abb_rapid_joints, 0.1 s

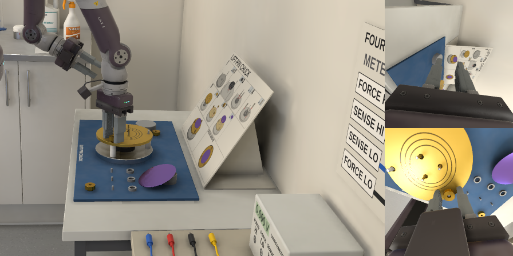R joints -18 35 35 83 -1 27 -19, 446 -63 84, 0 0 -100, 61 -79 0, 34. L joints 51 13 66 102 -65 -64 -90, 399 318 161, 86 -23 -45, 44 -11 89, 30. Torso joints 840. Base. Camera 384 -1461 642, 18 92 -35, 98 -16 8
T_ROB_R: MoveAbsJ [-18.2,34.8,35.4,83.2,-0.5,26.5,-18.9], vmax, fine, tool0;
T_ROB_R: g_MoveTo 34.0;
T_ROB_L: MoveAbsJ [51.0,13.3,65.6,102.0,-65.2,-63.5,-90.5], vmax, fine, tool0;
T_ROB_L: g_MoveTo 29.9;
Set_torso [839.9];
Set_base [0.0,0.0,0.0];

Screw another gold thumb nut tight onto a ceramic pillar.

T_ROB_R: MoveAbsJ [-18.1,34.7,35.5,83.4,-0.5,26.2,-47.9], vmax, fine, tool0;
Set_base [-0.1,-0.1,0.0];
